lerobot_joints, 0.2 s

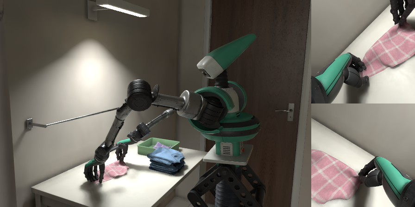R joints 82 16 -104 84 33 -60 97, 564 51 864, 12 15 -98, 99 -5 11, 0, tips 16 41 124, 22 51 126, 7 50 126, -12 47 122, -28 49 109. L joints -62 141 18 90 -29 0 156, 550 273 836, -2 -6 -100, -95 32 0, 21, tips 15 -29 124, 21 -64 126, 4 -65 125, -12 -65 121, -28 -67 109. Torso joints 294. Base. Camera -242 1321 1414, 42 -90 -15, -91 -42 1
{"right_j1.pos": 81.9, "right_j2.pos": 15.7, "right_j3.pos": -103.5, "right_j4.pos": 84.4, "right_j5.pos": 32.6, "right_j6.pos": -60.0, "right_j7.pos": 97.2, "right_grip.pos": 0, "right_thumb_x.pos": 16.1, "right_thumb_y.pos": 41.0, "right_thumb_z.pos": 124.1, "right_index_x.pos": 22.0, "right_index_y.pos": 51.4, "right_index_z.pos": 126.0, "right_middle_x.pos": 6.8, "right_middle_y.pos": 49.8, "right_middle_z.pos": 125.9, "right_ring_x.pos": -12.3, "right_ring_y.pos": 46.9, "right_ring_z.pos": 121.8, "right_little_x.pos": -27.9, "right_little_y.pos": 48.7, "right_little_z.pos": 109.2, "left_j1.pos": -62.5, "left_j2.pos": 141.5, "left_j3.pos": 18.2, "left_j4.pos": 90.3, "left_j5.pos": -28.6, "left_j6.pos": -0.2, "left_j7.pos": 155.6, "left_grip.pos": 22, "left_thumb_x.pos": 14.5, "left_thumb_y.pos": -28.7, "left_thumb_z.pos": 124.3, "left_index_x.pos": 20.7, "left_index_y.pos": -64.4, "left_index_z.pos": 125.6, "left_middle_x.pos": 3.8, "left_middle_y.pos": -64.5, "left_middle_z.pos": 125.0, "left_ring_x.pos": -12.3, "left_ring_y.pos": -64.9, "left_ring_z.pos": 121.5, "left_little_x.pos": -27.8, "left_little_y.pos": -67.2, "left_little_z.pos": 109.3, "t1.pos": 294.3, "forward.pos": 0.0, "left.pos": 0.0, "turn_left.pos": 0.0}

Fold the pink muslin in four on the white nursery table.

{"right_j1.pos": 81.9, "right_j2.pos": 15.6, "right_j3.pos": -103.5, "right_j4.pos": 84.3, "right_j5.pos": 32.7, "right_j6.pos": -60.0, "right_j7.pos": 97.2, "right_grip.pos": 0, "right_thumb_x.pos": 20.4, "right_thumb_y.pos": 78.5, "right_thumb_z.pos": 102.3, "right_index_x.pos": 18.7, "right_index_y.pos": 29.1, "right_index_z.pos": 114.5, "right_middle_x.pos": 4.8, "right_middle_y.pos": 37.9, "right_middle_z.pos": 119.4, "right_ring_x.pos": -12.3, "right_ring_y.pos": 47.1, "right_ring_z.pos": 121.8, "right_little_x.pos": -27.9, "right_little_y.pos": 49.4, "right_little_z.pos": 109.1, "left_j1.pos": -64.3, "left_j2.pos": 138.5, "left_j3.pos": 21.0, "left_j4.pos": 89.8, "left_j5.pos": -29.7, "left_j6.pos": 0.4, "left_j7.pos": 154.2, "left_grip.pos": 22, "left_thumb_x.pos": 15.2, "left_thumb_y.pos": -29.2, "left_thumb_z.pos": 125.0, "left_index_x.pos": 20.7, "left_index_y.pos": -64.6, "left_index_z.pos": 125.6, "left_middle_x.pos": 3.8, "left_middle_y.pos": -65.0, "left_middle_z.pos": 125.9, "left_ring_x.pos": -12.3, "left_ring_y.pos": -64.9, "left_ring_z.pos": 121.5, "left_little_x.pos": -27.8, "left_little_y.pos": -67.0, "left_little_z.pos": 109.3, "t1.pos": 294.2, "forward.pos": 0.0, "left.pos": 0.0, "turn_left.pos": 0.0}
